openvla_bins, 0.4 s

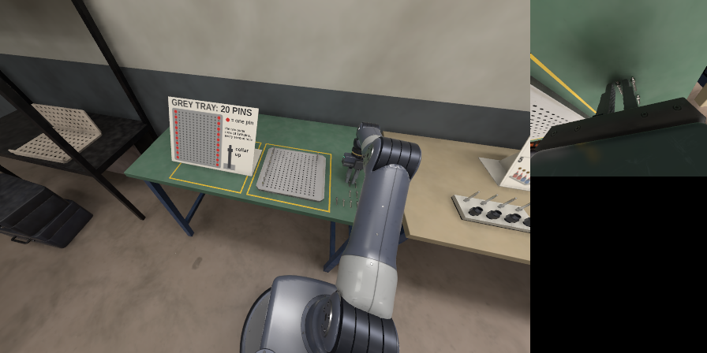R 385 18 835, -8 86 50, 97 18 -16, 16. Base. Camera 665, 0 -64 -77

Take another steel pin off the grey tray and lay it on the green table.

128 124 124 137 129 127 38 128 128 128
